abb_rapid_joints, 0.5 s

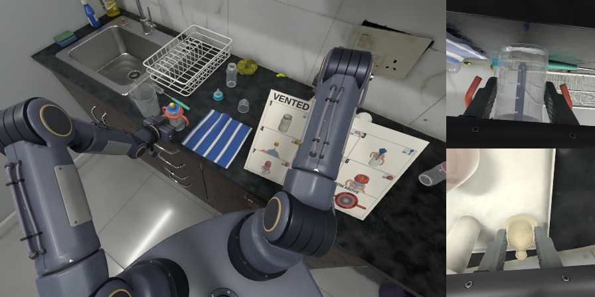R joints 35 54 -25 52 2 48 19, 480 -683 37, 9 -23 -97, 92 40 -1, 33. L joints -10 67 -5 92 -54 -42 10, 604 -65 51, 55 -75 -37, 80 60 0, 56. Torso joints 578. Base. Head -23 59. Camera 36 -28 716, 47 -20 -86, -39 -92 0
T_ROB_R: MoveAbsJ [35.2,53.9,-25.2,51.7,2.4,48.4,19.1], vmax, fine, tool0;
T_ROB_R: g_MoveTo 33.3;
T_ROB_L: MoveAbsJ [-10.4,67.1,-5.5,92.4,-53.9,-41.8,10.0], vmax, fine, tool0;
T_ROB_L: g_MoveTo 56.0;
Set_torso [578.2];
Set_base [0.0,0.0,0.0];
Set_head [-22.8,59.0];

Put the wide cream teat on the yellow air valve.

T_ROB_R: MoveAbsJ [27.1,43.1,-26.7,51.5,-0.9,60.4,19.5], vmax, fine, tool0;
T_ROB_R: g_MoveTo 27.3;
T_ROB_L: MoveAbsJ [-10.5,67.3,-5.5,92.3,-53.9,-41.6,10.0], vmax, fine, tool0;
T_ROB_L: g_MoveTo 46.1;
Set_base [0.1,0.1,0.0];
Set_head [-22.7,58.9];
